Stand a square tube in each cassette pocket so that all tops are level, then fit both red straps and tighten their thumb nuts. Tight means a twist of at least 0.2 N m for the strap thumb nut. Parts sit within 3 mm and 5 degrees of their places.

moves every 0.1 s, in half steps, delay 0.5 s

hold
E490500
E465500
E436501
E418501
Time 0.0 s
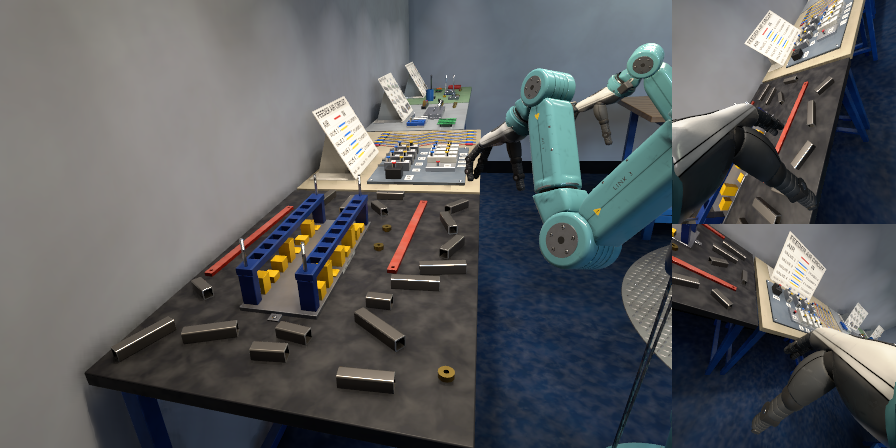C523 R664577542500600500442500582096t515488623i521606624m504606625e723581500 L582579475500600500558500418096t515512623i521394624m504394625e594585408

E421501
E445501
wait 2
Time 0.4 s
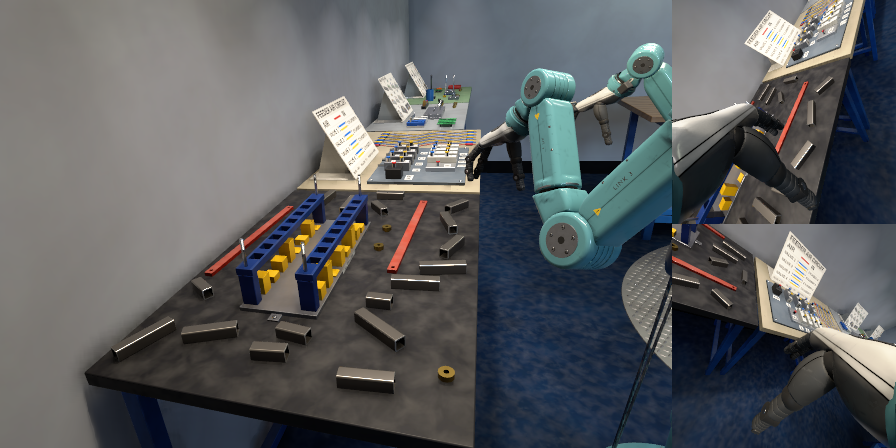C523 R664577542500600500442500582096t515488623i521606624m504606625e723581500 L582579475500600500558500418096t515512623i521394624m504394625e594585408

hold
hold
hold
hold
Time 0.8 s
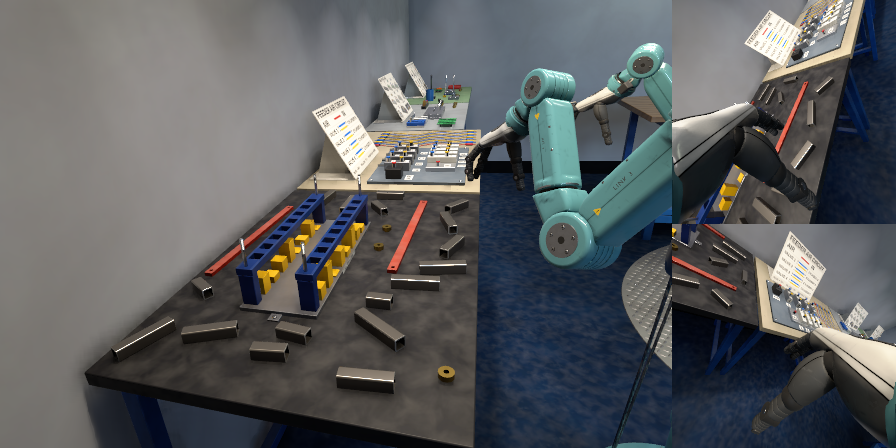C523 R664577542500600500442500582096t515488623i521606624m504606625e723581500 L582579475500600500558500418096t515512623i521394624m504394625e594585408

hold
Ri499500500m500495500
Ri497500500m500471496
Ri495500500m501447477
Ri495500500m502448460
Rm502470456
Rm501490472
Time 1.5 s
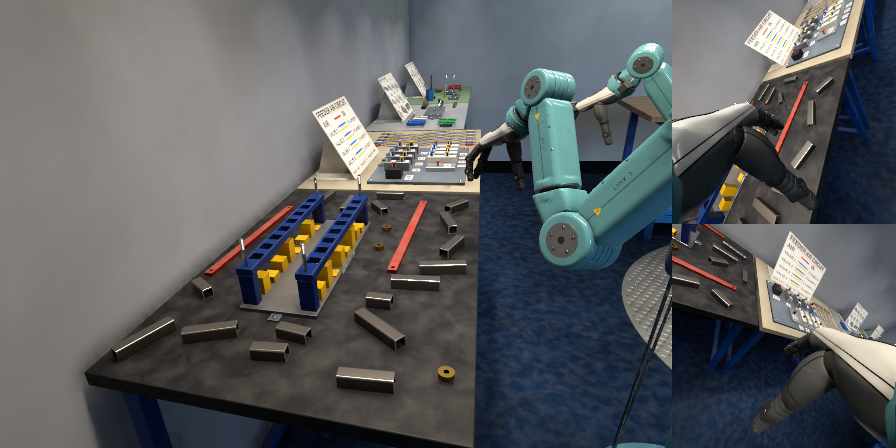C523 R664577542500600500442500582096t515488623i521606624m504606625e723581500 L582579475500600500558500418096t515512623i521394624m504394625e594585408

Rm500499489
Rm500499496
hold
hold
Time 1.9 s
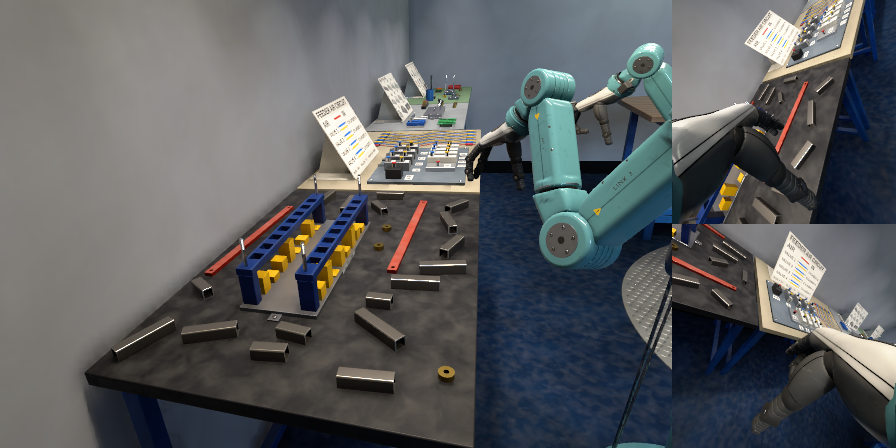C523 R664577542500600500442500582074t515488623i516605624m505548594e723581500 L582579475500600500558500418096t515512623i521394624m504394625e594585408

R499498502
R495494507506498499500
R491486516514496498500
R486474527521496498500
R480462535530494496500e491486516
R475450543539492496500e489482519
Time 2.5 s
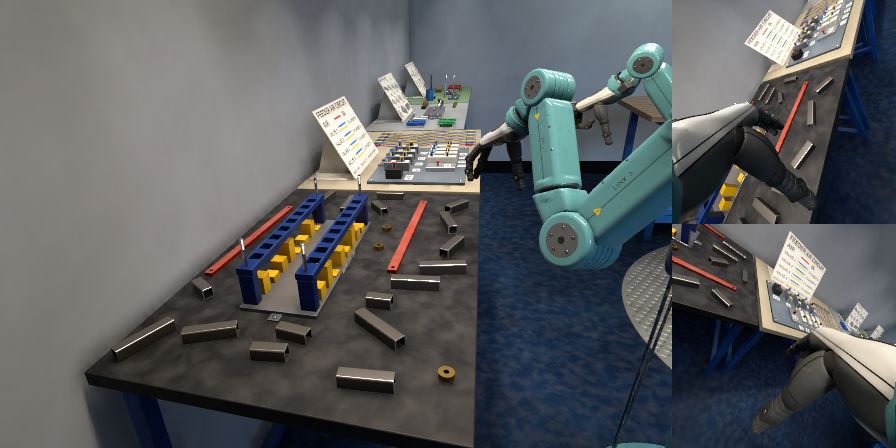C523 R664577542500600500442500582072t515488623i515605624m506543574e723581500 L582579475500600500558500418096t515512623i521394624m504394625e594585408

R473438549549490493500e490478525
R469422554557490489500e491472530
R465402556565488487500e489464534
R465384554574488481500e490460535
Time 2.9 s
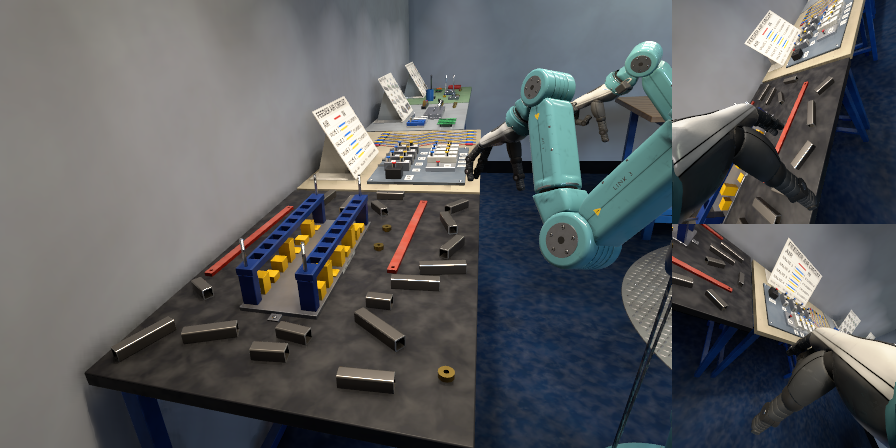C523 R663574546501600509441494580072t515488623i515605624m506543574e722579502 L582579475500600500558500418096t515512623i521394624m504394625e594585408

R463366545585488477500e492456536
R461348534593488472500e495450538
R462340520598490469500
R464350506599492467500
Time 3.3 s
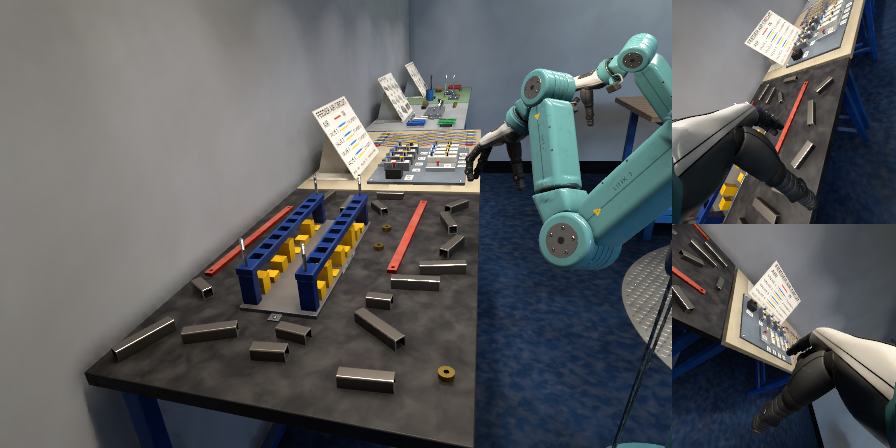C523 R657561557505591541435472570072t515488623i515605624m506543574e720574508 L582579475500600500558500418096t515512623i521394624m504394625e594586408

R466382496593492465500e530456526
R468422490584488464500e548462522
R468462490575484460500e560468515
R465502490565480456500e568474511
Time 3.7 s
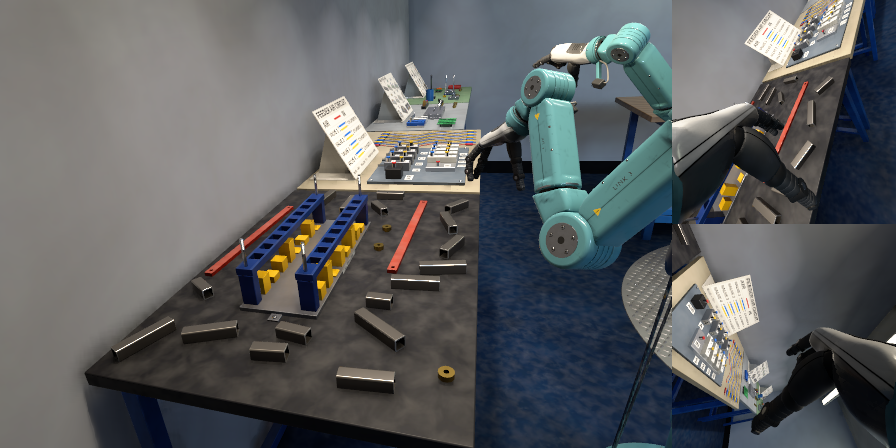C523 R649532569511551585423451540072t515488623i515605624m506543574e717565515 L582579475500600500558500418096t515512623i521394624m504394625e594586408

R466534489561476448500e574474506
R469560488558474438500e572474502
R473568483562478429500e564472499
R476564476576482424500
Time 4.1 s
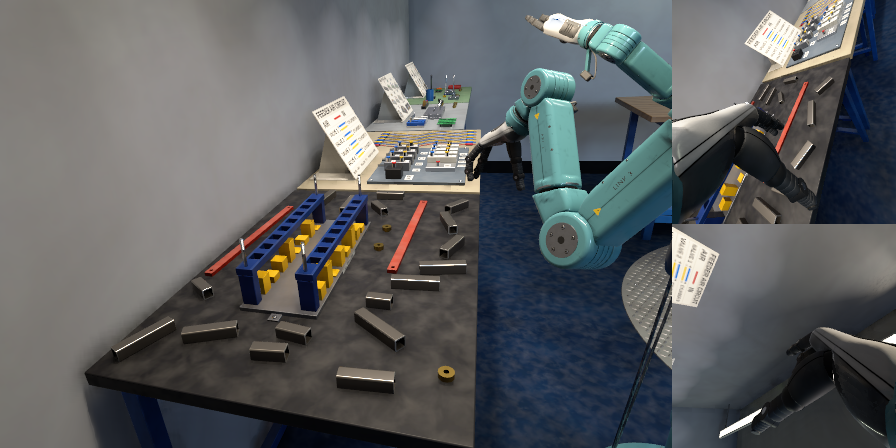C523 R642503569510485598410457503072t515488623i515605624m506543574e722555521 L582579475500600500558500418096t515512623i521394624m504394625e594585408

R474548467594486422500
R474532460611490426500
R477522457619490435500e508478506
R480526459620488440500
